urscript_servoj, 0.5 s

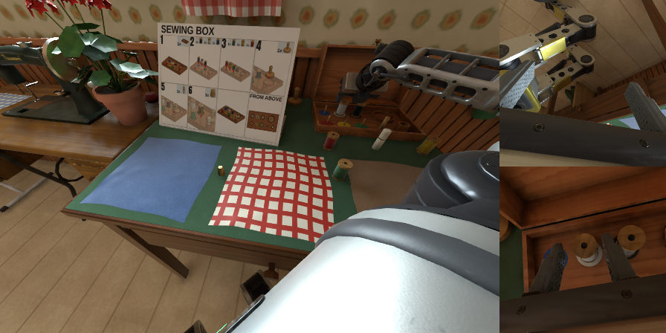R joints 81 106 -80 102 -120 58 50, 380 -652 851, 51 -49 -71, -70 -72 0, 45. L joints 69 119 -51 134 133 -94 -81, 191 334 893, -8 -36 -93, 97 -23 0, 110. Torso joints 231. Base. Head -35 46. Camera 106 -46 1105, 57 -40 -72, -57 -82 0
servoj([1.4050, 1.8501, -1.3989, 1.7886, -2.0942, 1.0109, 0.8806]) # right
rq_move(151) # right
servoj([1.2004, 2.0685, -0.8848, 2.3379, 2.3273, -1.6427, -1.4143]) # left
rq_move(0) # left
set_torso([0.231])
set_base([0.000, 0.000, 0.0000])
set_head([-0.6123, 0.8035])

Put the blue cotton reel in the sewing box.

servoj([1.4752, 1.8302, -1.3609, 1.8168, -1.9307, 1.0039, 0.6071]) # right
rq_move(144) # right
set_base([0.000, 0.000, 0.0003])
